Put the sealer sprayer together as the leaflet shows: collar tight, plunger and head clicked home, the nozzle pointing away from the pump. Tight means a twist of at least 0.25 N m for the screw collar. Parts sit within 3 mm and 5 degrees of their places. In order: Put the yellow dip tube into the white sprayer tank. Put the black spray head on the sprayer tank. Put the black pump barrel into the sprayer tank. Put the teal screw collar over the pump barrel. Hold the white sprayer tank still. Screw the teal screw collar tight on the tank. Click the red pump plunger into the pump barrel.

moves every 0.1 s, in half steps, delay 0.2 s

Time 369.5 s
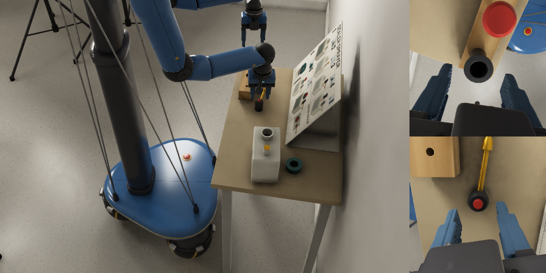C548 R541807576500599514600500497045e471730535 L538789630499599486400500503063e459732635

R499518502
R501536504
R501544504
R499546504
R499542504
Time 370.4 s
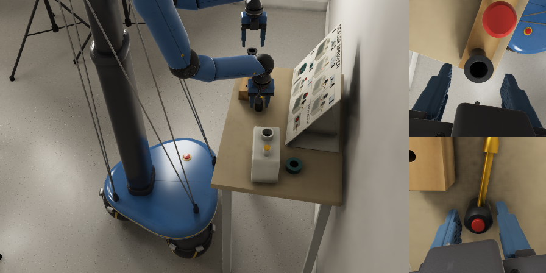C548 R541821577500599514600501497045e476729537 L538789630499599486400500503063e459732635

R500500500498500499460
R500500500498500499460
R500498500500500500460
R500498500500500500460
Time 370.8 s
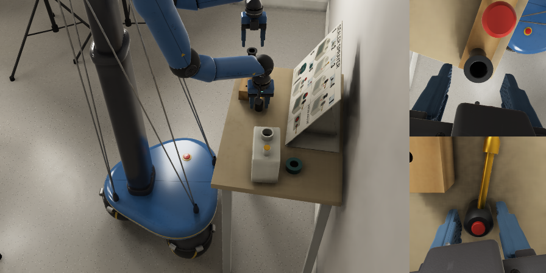C548 R541821577500599514600500497041e476729537 L538789630499599486400500503063e459732635

R500500500
hold
hold
hold
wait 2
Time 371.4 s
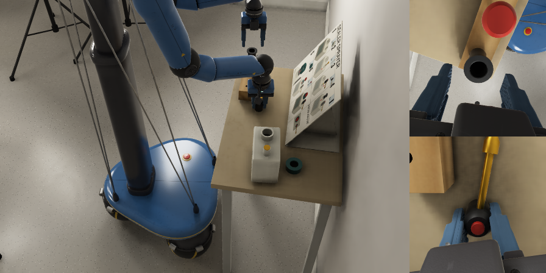C548 R541821577500599514600500497030e476729537 L538789630499599486400500503063e459732635

R499486502500506500500
R501470503500512500500
R502458501500522500500
R501452498502532501500
R499452496500536500500
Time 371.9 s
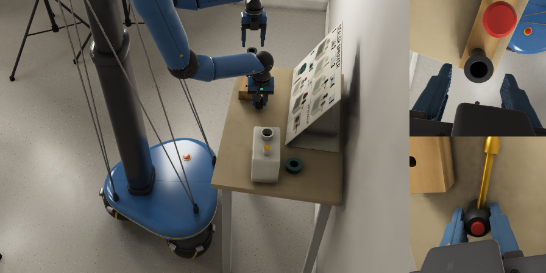C548 R542815578502599514599500487030e473730536 L538789630499599486400500503063e459732635

R500452494500536500500
R501456492500536500500
R502460488500536500500
R500464481500536500500
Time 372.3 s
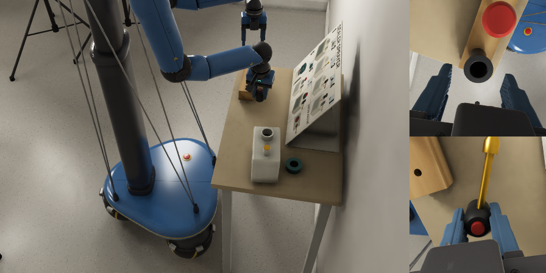C548 R542805576506599513592500460030e468731534 L538789630499599486400500503063e459732635

R500468475500536500500
R500472466500536500500
R500476460500536500500
R499478458499536502500
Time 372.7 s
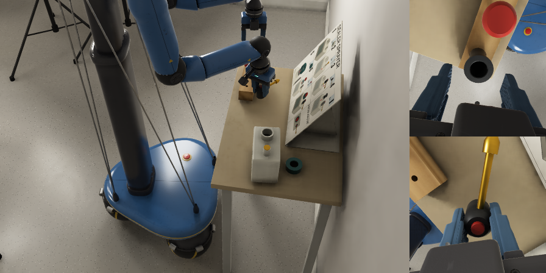C548 R542797571509599511577500436030e464732531 L538789630499599486400500503063e459732635

R498480453499536502500
R498482453500536500500
R500482454500536500500
R501480452498536499500
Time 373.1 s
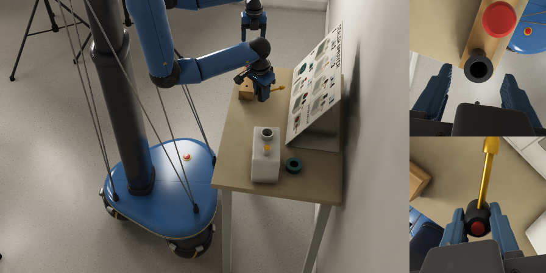C548 R541793561511599509557501418030e460732529 L538789630499599486400500503063e459732635

R499482451498536499500
R496482453500536500500
R496480453500536500500
R497480451500536500500
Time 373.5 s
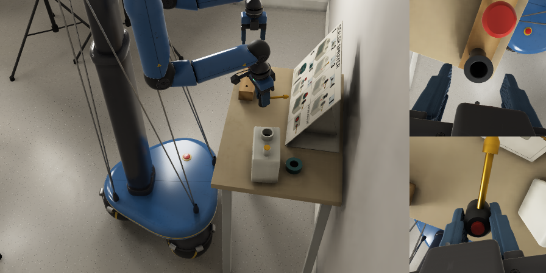C548 R541789550513599505532501405030e456732528 L538789630499599486400500503063e459732635

R499480451498536499500
R500482454497536501500
R499482456500536500500
R500482454500536500500
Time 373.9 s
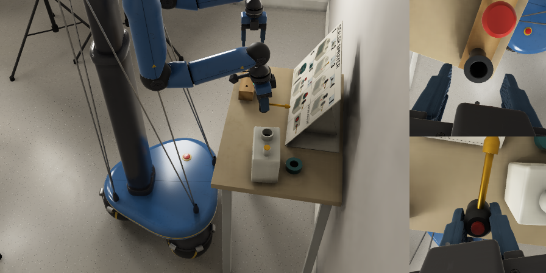C548 R541784538514599500500500400030e454732527 L538789630499599486400500503063e459732635

R498482453500536500500
R496480453500536500500
R496480453498536499500
R496482453497536501500
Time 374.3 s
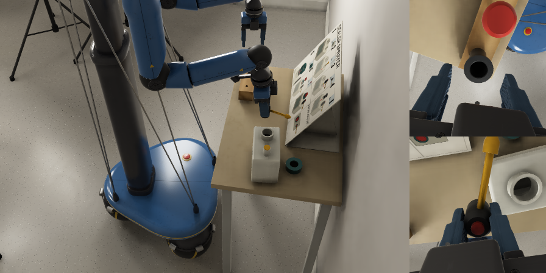C548 R540780529514599497476501403030e453732527 L538789630499599486400500503063e459732635

R496482453499536502500
R498480453500536500500
R498480455500536500500
R498482453498536499500
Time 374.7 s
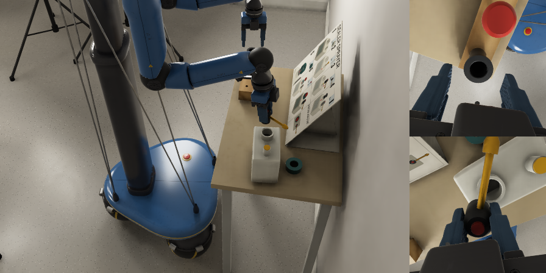C548 R540776518512599494450500413030e454732527 L538789630499599486400500503063e459732635

R499482451498536499500
R496480453500536500500
R496480455500536500500
R496482455499536502500
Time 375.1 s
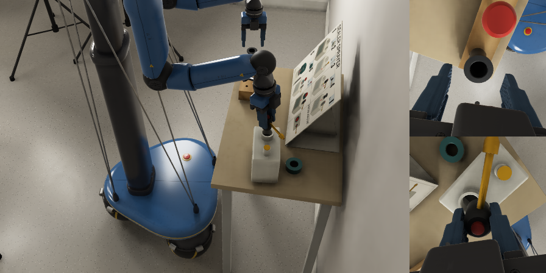C548 R539772508510599490428501431030e457732527 L538789630499599486400500503063e459732635

R496482453499536502500
R497484457498536499500
R498490461498536499500
R496504472500532500500
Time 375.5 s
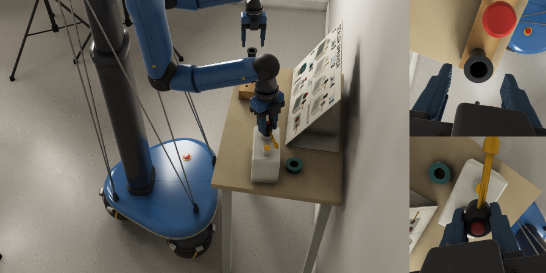C548 R538768498507599488412500453030e461732526 L538789630499599486400500503063e459732635

R497518482500530500500
R498522493500524500500
R501518498500516500500
R500510500
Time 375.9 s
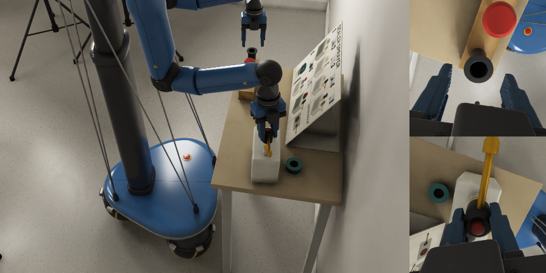C548 R538771493503599487403500474030e462732525 L538789630499599486400500503063e459732635

hold
hold
hold
R501514509500502500500
R504528514500504500500
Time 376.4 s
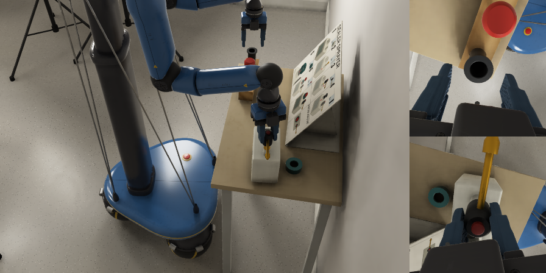C548 R538773493503599487403500477030e462732525 L538789630499599486400500503063e459732635

R505528512
R502522507
R501516504
R499514502
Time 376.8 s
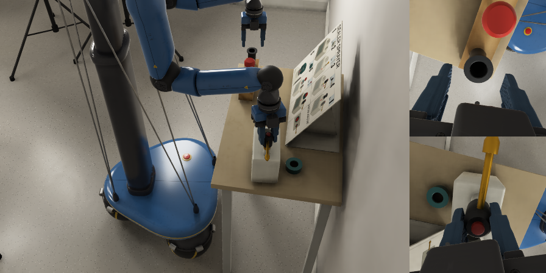C548 R539778496503599486402500479030e461732526 L538789630499599486400500503063e459732635

R500516500
R500516500
R499518502
R499520502
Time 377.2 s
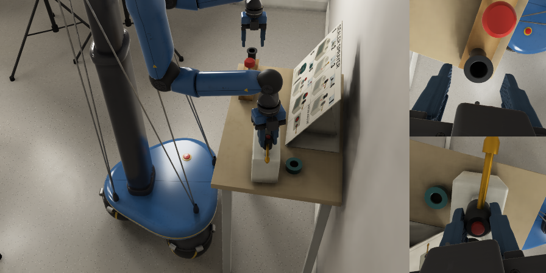C548 R539782496503599487402500479030e461732526 L538789630499599486400500503063e459732635

R499522502
R499524502
R499522502
R499514502
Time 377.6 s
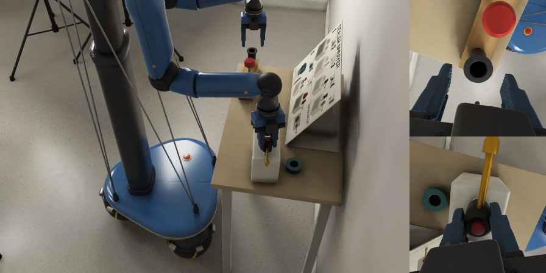C548 R539785496503599486402500479030e461732526 L538789630499599486400500503063e459732635

R499504502502500501500
R499492502
R500490500
R500492500
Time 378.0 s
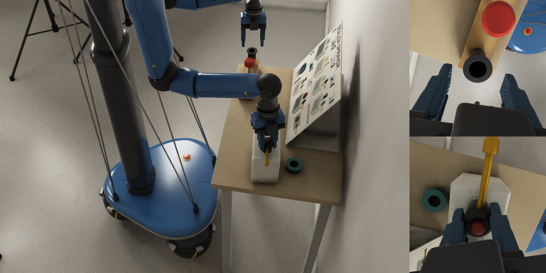C548 R539785496503599486402500479030e460732526 L538789630499599486400500503063e459732635

hold
hold
hold
hold
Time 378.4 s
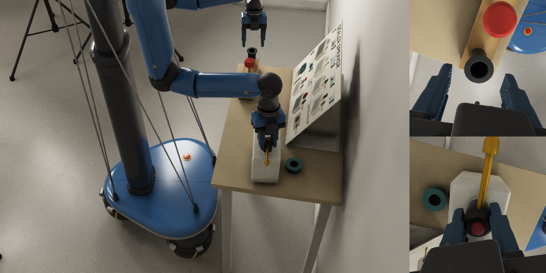C548 R539784496503599486402500479030e460732526 L538789630499599486400500503063e459732635

L499516497
L497530497
R500504500 L497532497500498500500
R497508501 L496528499
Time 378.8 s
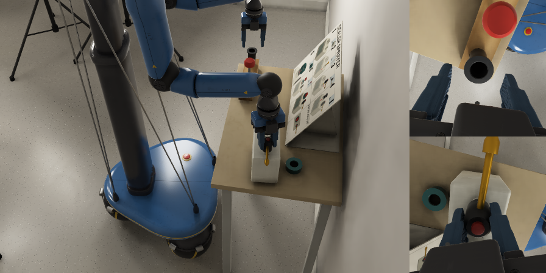C548 R539784496503599487402500479030e460732526 L538792630499599486400500503063e459732635

R497506501 L498518499
hold
hold
R498502499500500500515 L500498500500500500460
